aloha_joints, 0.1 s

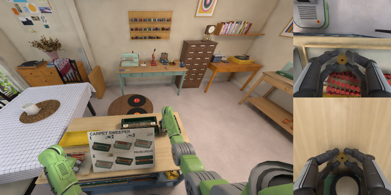R joints 1 20 24 45 145 109 -37, 589 -210 893, 0 0 -100, -100 -1 0, 11, tips 18 -15 145, 18 12 145, -18 13 145, -18 -13 145. L joints 44 -18 49 66 139 121 4, 350 459 903, 0 0 -100, 1 100 0, 16, tips 19 16 146, 18 -16 147, -18 -16 146, -18 16 146. Torso joints 848. Base. Camera 117 -7 1703, 76 -7 -65, -9 -100 0
[0.772, -0.307, 0.856, 1.158, 2.419, 2.113, 0.063, 0.13, 0.019, 0.016, 0.146, 0.018, -0.016, 0.147, -0.018, -0.016, 0.146, -0.018, 0.016, 0.146, 0.026, 0.354, 0.424, 0.792, 2.529, 1.904, -0.643, 0.08, 0.018, -0.015, 0.145, 0.018, 0.012, 0.145, -0.018, 0.013, 0.145, -0.018, -0.013, 0.145, 0.848, 0.000, 0.000, 0.000]

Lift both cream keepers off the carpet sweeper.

[0.774, -0.329, 0.912, 1.166, 2.379, 2.179, -0.004, 0.17, 0.019, 0.019, 0.146, 0.018, -0.019, 0.147, -0.018, -0.019, 0.146, -0.018, 0.020, 0.146, 0.025, 0.345, 0.439, 0.799, 2.519, 1.925, -0.653, 0.09, 0.018, -0.015, 0.145, 0.018, 0.012, 0.145, -0.018, 0.013, 0.145, -0.018, -0.014, 0.145, 0.847, 0.000, 0.000, 0.000]
